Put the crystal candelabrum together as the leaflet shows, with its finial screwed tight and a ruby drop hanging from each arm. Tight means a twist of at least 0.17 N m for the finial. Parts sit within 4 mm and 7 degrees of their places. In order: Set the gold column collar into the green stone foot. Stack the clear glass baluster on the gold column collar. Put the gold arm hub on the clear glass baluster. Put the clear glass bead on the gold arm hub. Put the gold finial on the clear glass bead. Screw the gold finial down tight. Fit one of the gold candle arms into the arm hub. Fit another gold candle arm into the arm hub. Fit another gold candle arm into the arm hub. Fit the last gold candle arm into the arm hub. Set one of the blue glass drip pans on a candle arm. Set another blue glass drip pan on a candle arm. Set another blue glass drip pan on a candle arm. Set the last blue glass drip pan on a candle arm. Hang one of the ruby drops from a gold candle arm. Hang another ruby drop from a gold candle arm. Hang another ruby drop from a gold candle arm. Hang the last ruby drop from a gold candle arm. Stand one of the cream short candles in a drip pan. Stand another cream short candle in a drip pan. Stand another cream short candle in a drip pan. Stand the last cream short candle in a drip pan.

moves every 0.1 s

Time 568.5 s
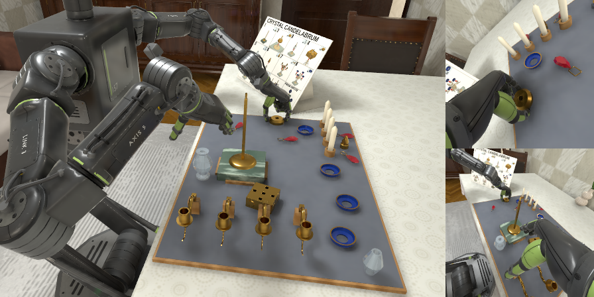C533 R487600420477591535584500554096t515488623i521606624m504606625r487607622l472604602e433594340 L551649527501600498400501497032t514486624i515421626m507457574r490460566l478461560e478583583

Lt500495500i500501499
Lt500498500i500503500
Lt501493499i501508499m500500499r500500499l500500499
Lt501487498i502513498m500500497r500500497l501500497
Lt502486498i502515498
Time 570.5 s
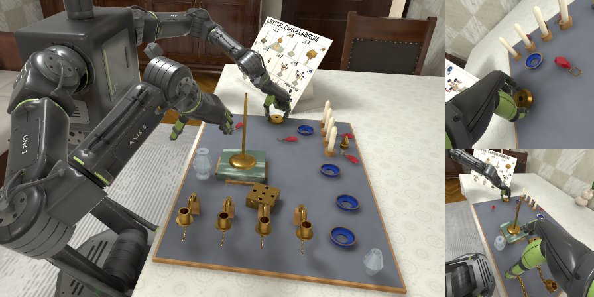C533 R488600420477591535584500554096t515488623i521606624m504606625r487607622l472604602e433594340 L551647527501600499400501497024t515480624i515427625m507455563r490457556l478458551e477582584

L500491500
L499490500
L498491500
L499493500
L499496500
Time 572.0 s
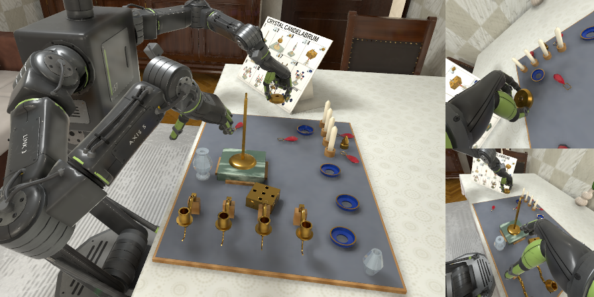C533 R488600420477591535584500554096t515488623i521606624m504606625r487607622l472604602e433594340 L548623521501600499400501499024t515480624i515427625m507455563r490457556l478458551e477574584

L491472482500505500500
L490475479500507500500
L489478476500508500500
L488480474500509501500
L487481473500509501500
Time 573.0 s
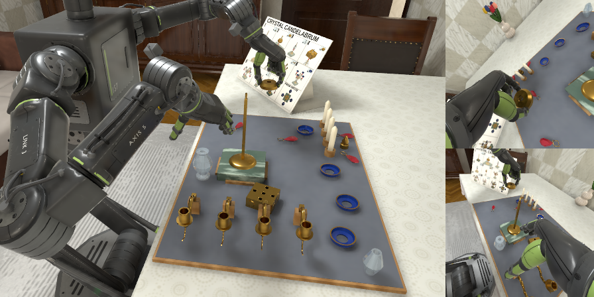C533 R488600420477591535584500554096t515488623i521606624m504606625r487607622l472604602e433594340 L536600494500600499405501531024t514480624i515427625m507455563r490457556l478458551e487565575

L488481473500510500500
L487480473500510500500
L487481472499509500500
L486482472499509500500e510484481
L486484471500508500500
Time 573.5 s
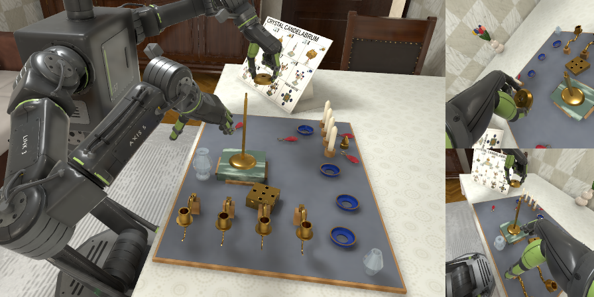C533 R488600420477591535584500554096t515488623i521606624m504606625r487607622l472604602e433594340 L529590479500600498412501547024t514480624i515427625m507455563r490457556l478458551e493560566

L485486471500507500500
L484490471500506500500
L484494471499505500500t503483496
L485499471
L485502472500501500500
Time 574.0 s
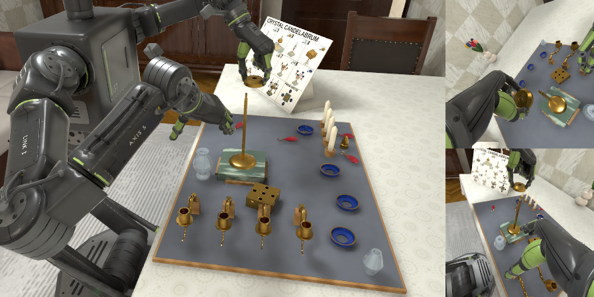C533 R488600420477591535584500554096t515488623i521606624m504606625r487607622l472604602e433594340 L521586462500600498416501554024t515480624i515427625m507455563r490457556l478458551e499555553

L486504476e506490477
L489505481
L492504488
L495503493
hold
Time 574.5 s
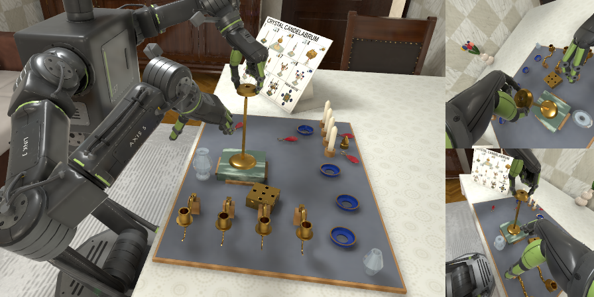C533 R488600420477591535584500554096t515488623i521606624m504606625r487607622l472604602e433595340 L517588454500600499416500555024t515480624i515427625m507455563r490457556l478458551e501553544

hold
L499501501
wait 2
Lt500483496
L499500502
hold
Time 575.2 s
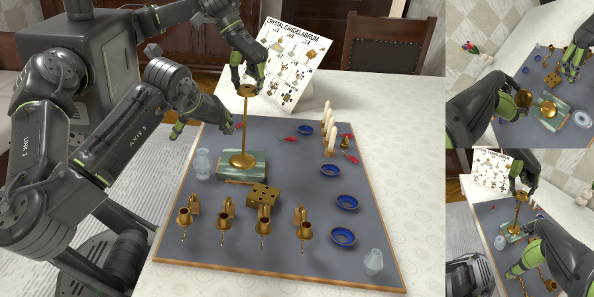C533 R488600420477591535584500554096t515488623i521606624m504606625r487607622l472604602e433595340 L517588454500600499416501555024t514480624i515427625m507455563r490457556l478458551e501553544

hold
L499501502
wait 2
L498501501
L497501501
L497503501
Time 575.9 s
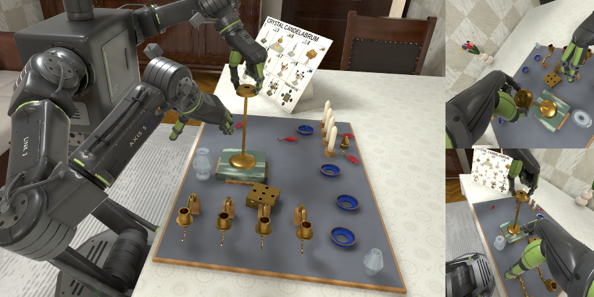C533 R488600420477591535584500554096t515488623i521606624m504606625r487607622l472604602e433595340 L517589454500600499416501555024t514480624i515427625m507455563r490457556l478458551e501553544

L499504501
L499506501
L499506501
hold
hold
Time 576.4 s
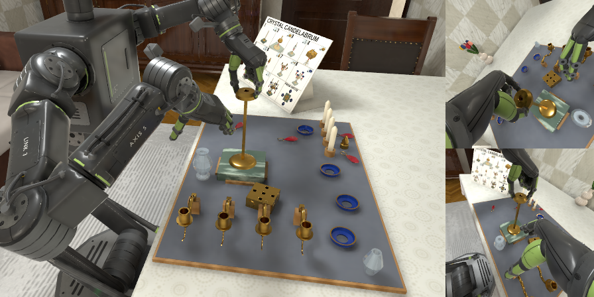C533 R488600420477591535584500554096t515488623i521606624m504606625r487607622l472604602e433595340 L516591454500600499416500555024t514480624i515427625m507455563r490457556l478458551e502555544

hold
L499502502
L499503502
L499504501
L499504501
L499504501
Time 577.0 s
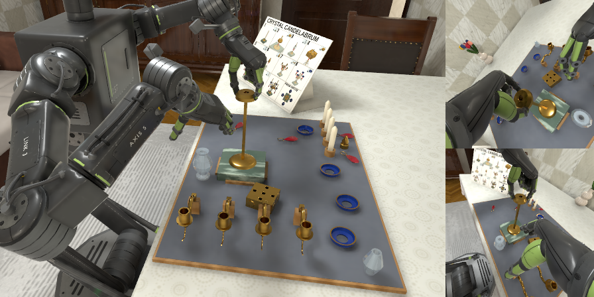C533 R488600420477591535584500554096t515488623i521606624m504606625r487607622l472604602e433595340 L516592454500600499416501555024t514480624i515427625m507455563r490457556l478458551e502555544

L499504501
L499504502
L499505502t502482496
L499505502
L499506501
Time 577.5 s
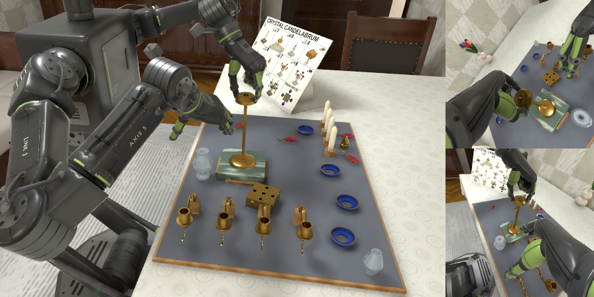C533 R488600420477591535584500554096t515488623i521606624m504606625r487607622l472604602e433595340 L516594455500600499416501555024t514480624i515427625m507455563r490457556l478458551e502557545

L499506501
L499506501
L499504501
hold
hold
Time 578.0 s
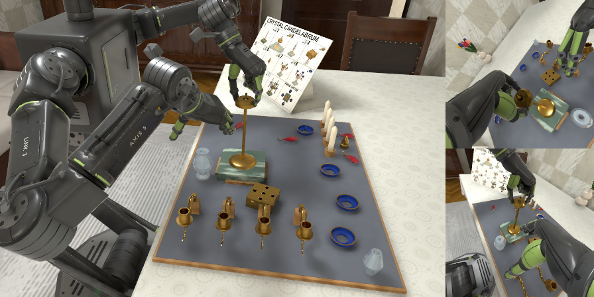C533 R488600420477591535584500554096t515488623i521606624m504606625r487607622l472604602e433595340 L516597454500600499416501555024t515480624i515427625m507455563r490457556l478458551e502558545

L499502501t502483497i502516497
L500503501t502485497i502515497
L500504501499500500500t502486497i502514497
L500505502497500501500t501487498
L500505502494500504500i501513498
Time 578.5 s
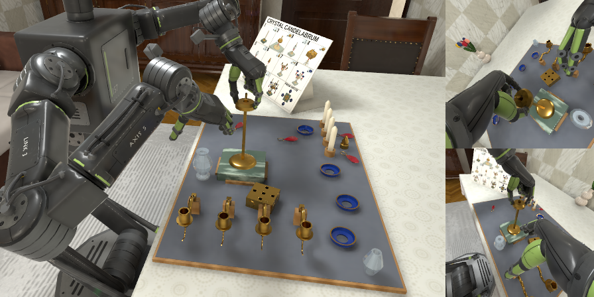C533 R488600420477591535584500554096t515488623i521606624m504606625r487607622l472604602e433595340 L517598454498600496416501555024t515480624i516427625m507455563r490457556l478458551e502559546

L500504503492500505500t501488498
L500504503491500505500
L500504503491501506500
L500504503491501506500
L500504502491500506500e495507514
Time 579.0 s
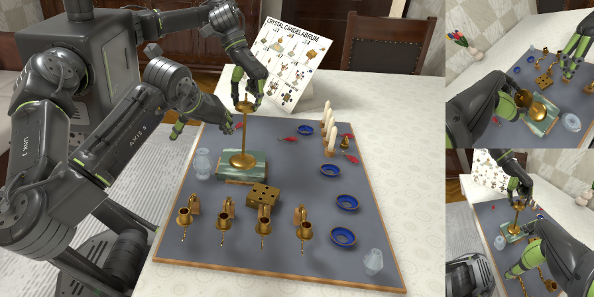C533 R488600420477591535584500554096t515488623i521606624m504606625r487607622l472604602e433595340 L517600455488597480417501555024t515481624i515427626m507455563r490457556l478458551e501566553

L500504502491500506500
L500505503491500506500
L500505503490500505500
L500505502491500505500
L500505502492500505500
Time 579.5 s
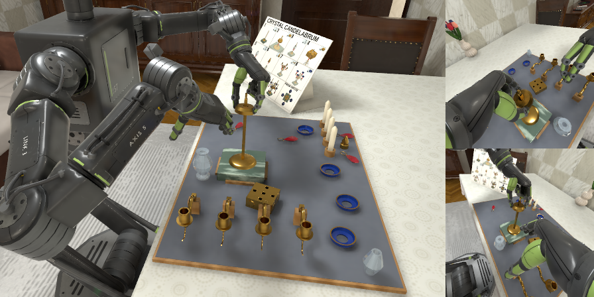C533 R488600420477591535584500554096t515488623i521606624m504606625r487607622l472604602e433595340 L517602455478591464417501555024t515481624i515427626m507455563r490457556l478458551e497573560

L500505502493500505500
L500504502495500503500
L499503501497500502500
hold
L499501501
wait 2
L499502501
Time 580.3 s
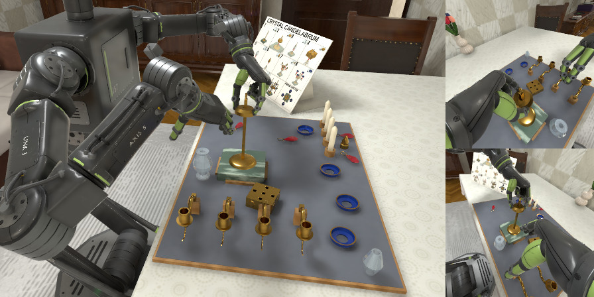C533 R488600420477591535584500554096t515488623i521606624m504606625r487607622l472604602e433595340 L517603455473587459417501555024t515480624i515427626m507455563r490457556l478458551e496576563

L499504501502500499500
L499507501503500498500
L499510500503500497500
L499513500
L499515500
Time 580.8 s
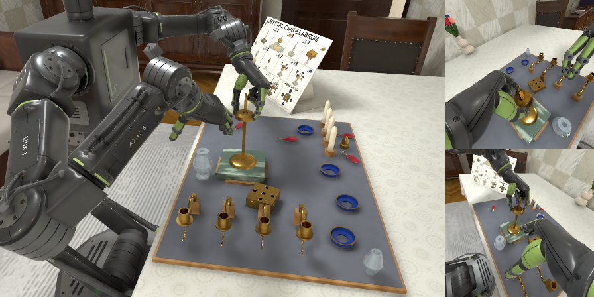C533 R487600420477591535584500554096t515488623i521606624m504606625r487607622l472604602e433595340 L517607455476589462417501555024t515481624i515427626m507455563r490457556l478458551e496577562

L499516501
L498516501t500493499i500507498
L499516501t500495499i500505499
L499515500t499503502i499497502m500501512r500502510l501503509
L499516501t499503502i499497502e500501499
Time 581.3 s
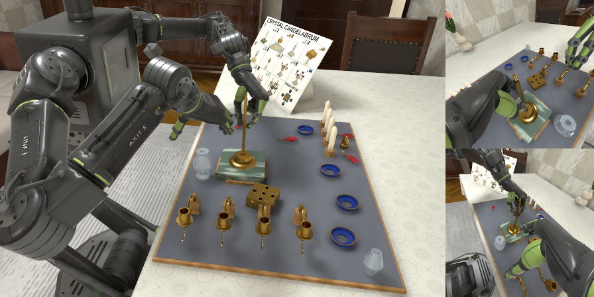C533 R488600420477591535584500554096t515488623i521606624m504606625r487607622l472604602e433595340 L517615455476589462417501555004t516467623i516440624m507456565r490459558l479460553e496582562

L499516501t499501502i499499502l500501507
L499514501t500496501i500503501
L499512501t500495500i501504500
L499509501t500494500i501506500
L499506501t500495500i501506500
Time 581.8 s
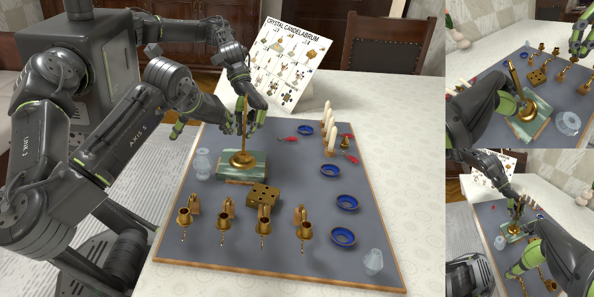C533 R488600420477591535584500554096t515488623i521606624m504606625r487607622l472604602e433595340 L517622455476589462417501555001t515465624i516441626m507456574r490459566l479461560e495585563

Lt500495500i500501500
Lt500497499i501506498
Lt500493497i501510496m500500498r500500498l500500498
Lt500489496i502515495m500500497r500500497l501500497
Lt500492497i501510496r500500498l501500498
Lt500498499i501503499m500500501r500500501l500500501
Lt500502500i500498500m500500502r500500502
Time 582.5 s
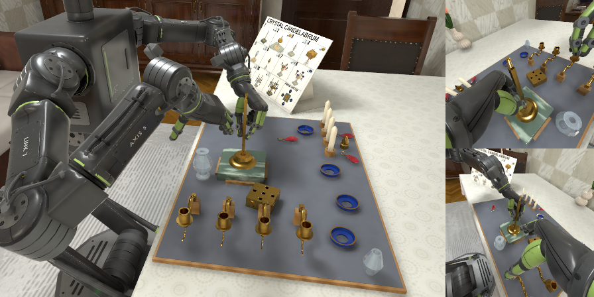C533 R488600420477591535584500554096t515488623i521606624m504606625r487607622l472604602e433595340 L517623455476589462417501555000t516464624i516442626m507456573r490459564l479461558e495585563

Lt500504500i500496500m500500502r500500502
Lt500505500i500495500l500500501
Lt499511500i499488499
Li499491499
Li499495500
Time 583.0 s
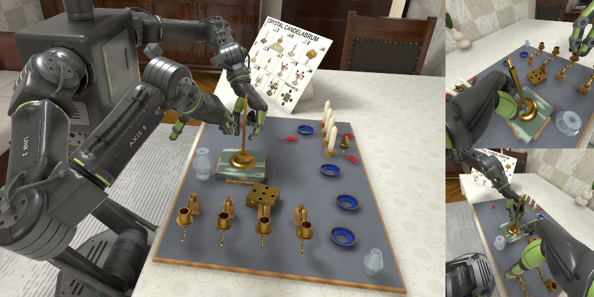C533 R488600420477591535584500554096t515488623i521606624m504606625r487607622l472604602e433595340 L517623455476589462417501555017t515475624i515430625m507456574r490459566l479461560e495585563

Lt500502500
hold
Lt500506500i500495500
Lt500507500i500493500
L499501500
hold
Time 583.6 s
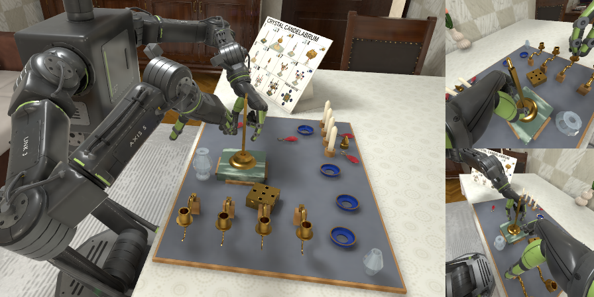C533 R488600420477591535584500554096t515488623i521606624m504606625r487607622l472604602e433595340 L517623455476589462417501555027t515482624i515423626m507456574r490459566l479461560e495585563

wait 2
Lt500501500
L501500504
L503498508t500502500i500499500
L506497515
L508496521500501500500t500502500i500498500
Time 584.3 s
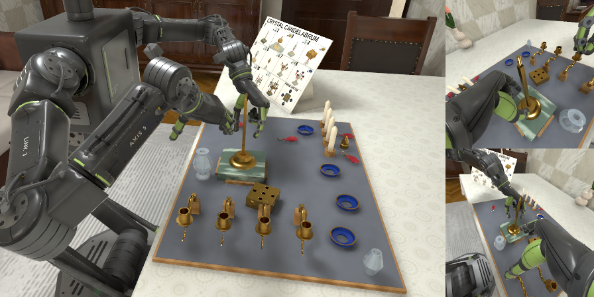C533 R488600420477591535584500554096t515488623i521606624m504606625r487607622l472604602e433595340 L519622459476589462417501555030t515484624i515422626m507456574r490459566l479461560e493584565

L508494526499503499500
L507492528498504498500
L503490529498505497500
L500487529498507496500
L497486528497509495500e479488523
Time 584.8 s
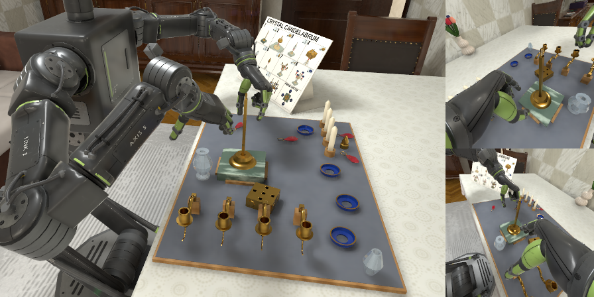C533 R488600420477591535584500554096t515488623i521606624m504606625r487607622l472604602e433595340 L521616474477589461423508563032t514485624i515421626m507456574r490459566l479461560e484581577

L495486528497510496500
L492487527497510496500
L489488526496510495500
L485489524496510496500
L482490523496509496500
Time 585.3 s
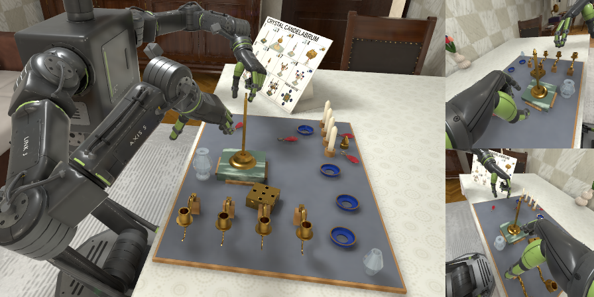C533 R488600420477591535584500554096t515488623i521606624m504606625r487607622l472604602e433595340 L516608488477588459436518575032t515485624i515421626m507456574r490459566l479461560e471579588

L478491520495509496500
L474492518495510497500
L473492518495510497500
L473492518495509497500
L474500516496508497500
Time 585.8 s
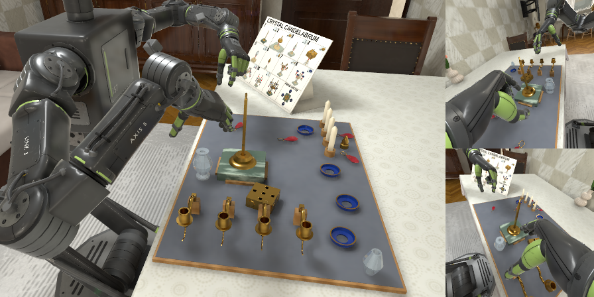C533 R487598420477591535584500554096t515488623i521606624m504606625r487607622l472604602e434595341 L502602498476586455451529582032t515485624i515421626m507456574r490459566l479461560e456576597

L477502513496508498500
L484504509497506499500
L492506505498503499500
L497507502
L499507500
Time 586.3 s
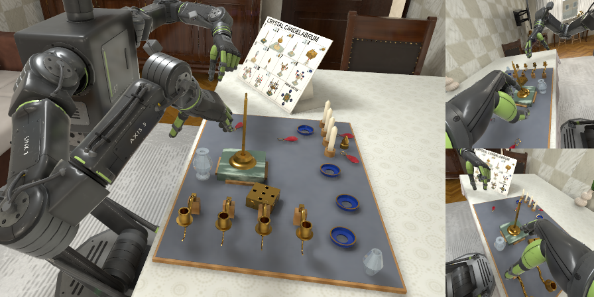C533 R487598420477591535584500554096t515488623i521606624m504606625r487607622l472604602e434595341 L497600502475585453458534584032t515485624i515421626m507456574r490459566l479461560e448574599

hold
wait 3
L500509499
L500511499
L499512499
L499511500
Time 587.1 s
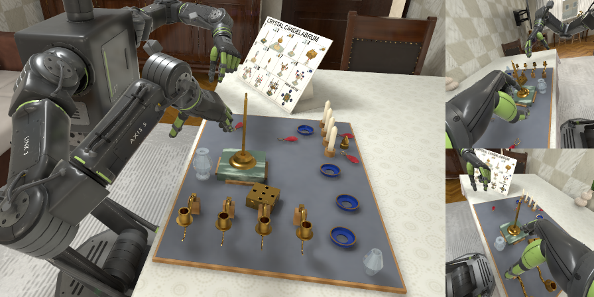C533 R487598420477591535584500554096t515488623i521606624m504606625r487607622l472604602e434595341 L497601501475585453458534584032t515485624i515421626m507456574r490459566l479461560e448575599

hold
hold
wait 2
Ri501500500r500487501l500497502
Ri502500500m501500500r500460494l502476507
Ri502500500m502500500r502440468l506444494
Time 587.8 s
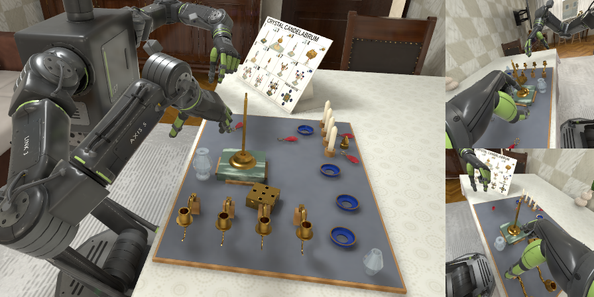C533 R487598420477591535584500554096t515488623i522605624m504606625r487587622l472596606e434595341 L497602501475585453458534584032t515485624i515421626m507456574r490459566l479461560e448575599

Rm502500500r503452451l507441464
Rr502479456l504465454
Rr501496477l501494469
Rl500501488
Rl500501496
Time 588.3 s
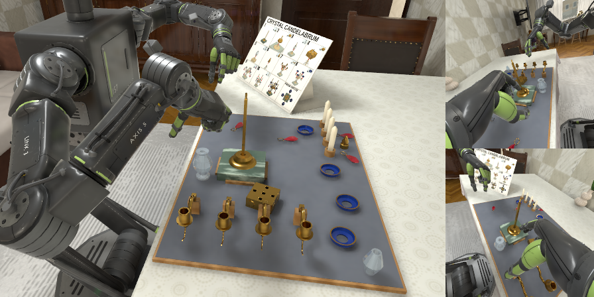C533 R487598420477591535584500554096t515488623i523606624m506606625r490540568l478539562e434595341 L497602501475585453458534584032t515485624i515421626m507456574r490459566l479461560e448575599

R500509501r500500499
R500511503500499500500t500502501i500498501m500498500l501500498
R501516507500498500500t500504501i500496501r500501499
R503521511500497500500t500501500
R504525515500496500500t500506502i500498501m500498501
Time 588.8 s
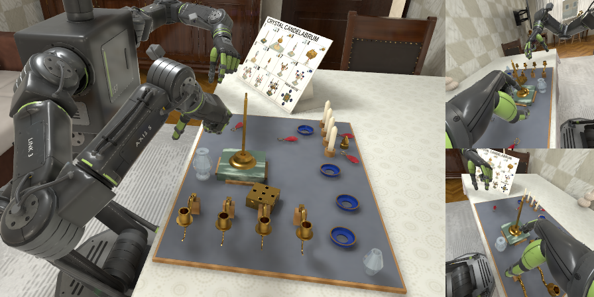C533 R488602423476591535583500556096t515491624i523602625m506605625r490540566l479539559e436597342 L497602501475585453458534584032t515485624i515421626m507456574r490459566l479461560e448575599

R505527517500496500500t500504501i501498500m500498500
R505528518500496500500m500496500
R505529518500496500500t500503500i500496500m500496500
R505529518500496499500m500495500
R505529518500496499500t500503500m500498500
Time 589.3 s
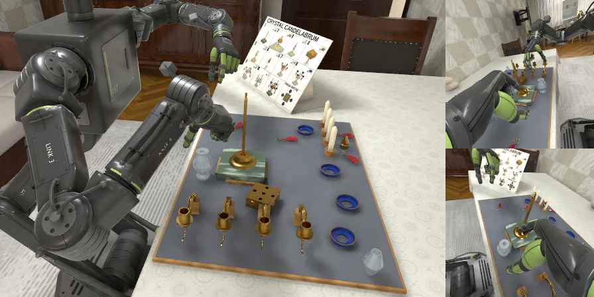C533 R491613433473591533578500563087t515497625i524597626m506599626r490541566l479539559e443605348 L497602501475585453458534584032t515485624i515421626m507456574r490459566l479461560e448575599

R503529517500496500500t500499500
R502530515500497500500t500503500i500499500m500498500
R500531513500498500500t500511501i500495501m500494500r500500498l500500498
R497531511501498499500t500503500i500497500m500496500r500499500l500500501
R495532509t500504500i500497500m500497500r500500499l500500499
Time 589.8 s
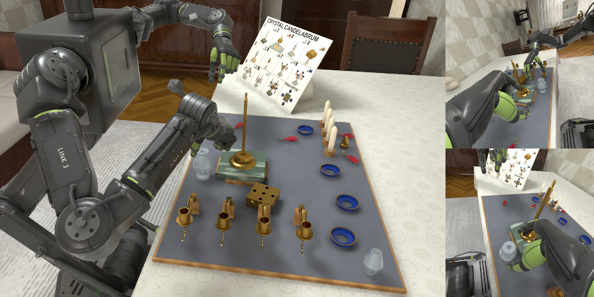C533 R492626441471591531574500567075t516504625i523593626m506594626r490540565l479539559e445613353 L497602501475585453458534584032t515485624i515421626m507456574r490459566l479461560e448575599

R494533507t499495499i500503499m501500500r500500501l500500501
R494532506500500500500t500502500i500501500m500497500
R495530504t500497500m500500499
R496524503t500501500m500499500
R497518502t500498499m500502500
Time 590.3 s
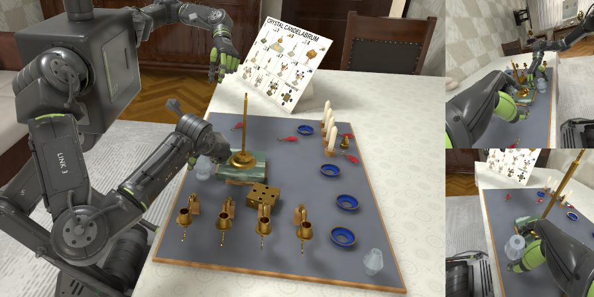C533 R490638444471591531574500568077t515502625i523594626m506592625r490540566l479539560e440618355 L497602501475585453458534584032t515485624i515421626m507456574r490459566l479461560e448575599

R498512501m500501500
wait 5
R499507500
hold
hold
R499507499t500504500i500500499m500497500
Rt500506500i500498499m500495500
